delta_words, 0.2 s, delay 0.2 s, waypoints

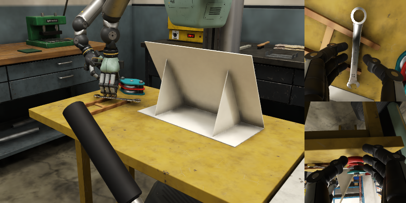R -235 363 1438, 55 73 -40, 59 0 81, 28, tips 0 -23 144, 23 22 146, 0 22 146, -23 22 146. L -165 357 1187, 0 100 0, 32 0 95, 28, tips 0 24 145, 23 -22 146, 0 -22 146, -23 -22 147. Base. Camera 1263, 0 32 95, 100 0 0

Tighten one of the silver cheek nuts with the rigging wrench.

R down 1 tipaway 0 open 1t500500500i500500500m500500500r500500500 L down 8 tipaway 0 open 1t500500500i500500500m500500500r500500500 B500500500
